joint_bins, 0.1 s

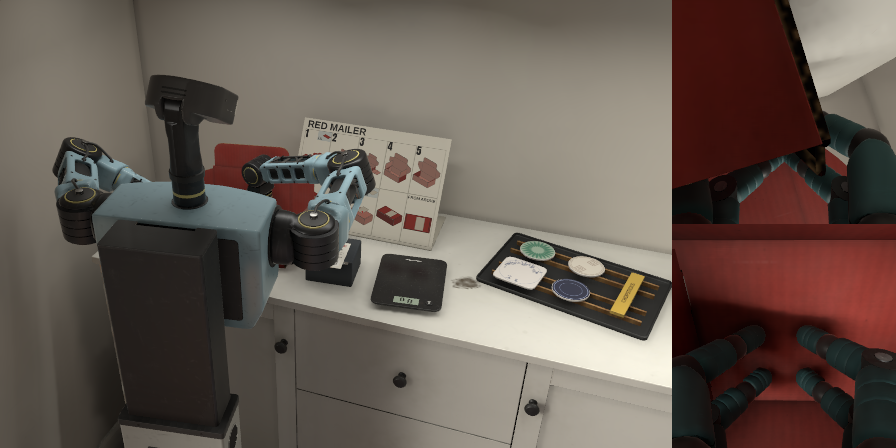R joints 94 12 -109 80 97 -73 -26, 486 -15 16, 1 -1 -100, -4 100 -1, 21, tips 19 -21 130, 19 17 129, -19 17 129, -19 -18 130. L joints 92 35 -119 129 18 -94 9, 490 135 74, 84 18 -51, -4 96 29, 18, tips 19 10 129, 19 -25 130, -19 -5 130, -19 6 130. Torso joints 726. Base. Camera -1089 -471 1056, 85 14 -51, 17 -99 1

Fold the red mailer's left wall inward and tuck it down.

128 128 128 128 128 128 128 64 128 128 128 128 128 128 128 128 128 128 128 128 128 132 129 130 126 132 131 7 128 127 127 128 129 128 128 129 127 128 126 127 128 128 128 128
